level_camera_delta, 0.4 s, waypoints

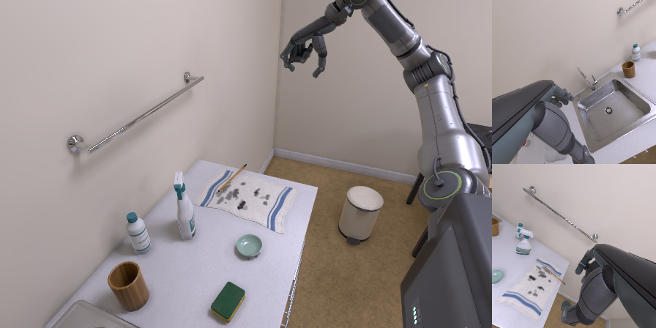R 174 272 850, 0 100 -1, -92 0 39, 37, tips 18 15 143, 19 89 132, 8 52 88, -12 48 79, -26 47 71. L -150 310 -92, 0 100 0, 93 0 -37, 114, tips 18 13 147, 25 -124 148, 5 -124 149, -15 -125 145, -33 -123 122. Camera 822, 0 59 81, 100 1 0

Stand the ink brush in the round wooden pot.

R425592575501497500481t502516485i502490497m500500501r500500500l500500500 L497500504500500500500
